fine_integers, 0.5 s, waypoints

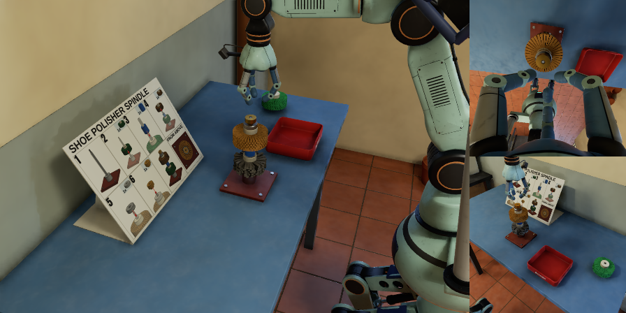R 470 61 292, 0 0 -100, -28 -96 0, 31, tips 0 -29 144, 18 10 143, -18 10 143. Camera 56 994 815, 37 -73 -58, -89 -46 0
46964,6107,29172,31086,-4492,-67,3124,0,-2936,14444,1813,1016,14320,-1798,1028,14322

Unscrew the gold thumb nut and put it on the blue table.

48339,7315,24687,31137,-4505,33,4620,0,-3136,14644,2713,1616,14620,-2698,1528,14622
